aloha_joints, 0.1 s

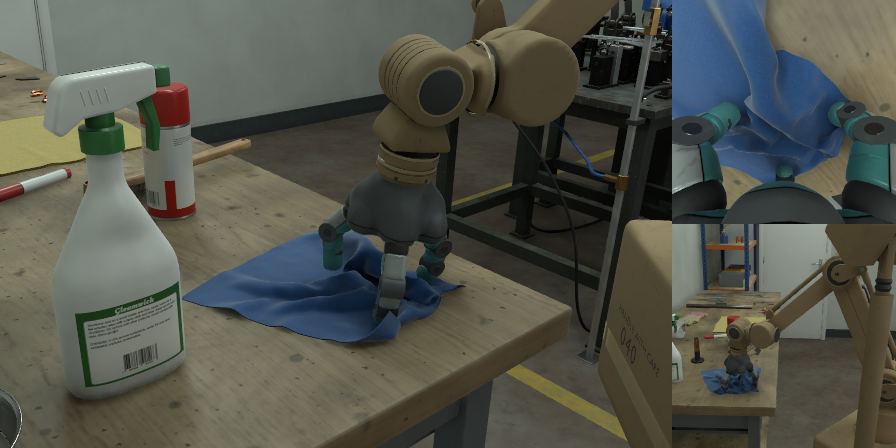R joints -23 27 133 -7 84 -132, 531 186 925, 14 -6 -99, -90 42 -15, 99, tips 0 -60 120, 52 30 120, -51 30 120. Torso joints 48. Camera 529 867 1273, 7 -92 -39, -100 -9 2
[-0.401, 0.469, 2.319, -0.114, 1.466, -2.300, 0.74, 0.000, -0.060, 0.120, 0.052, 0.030, 0.120, -0.051, 0.030, 0.120, 0.048]

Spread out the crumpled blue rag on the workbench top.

[-0.401, 0.479, 2.318, -0.115, 1.464, -2.299, 0.85, 0.000, -0.067, 0.120, 0.059, 0.034, 0.120, -0.060, 0.035, 0.120, 0.048]
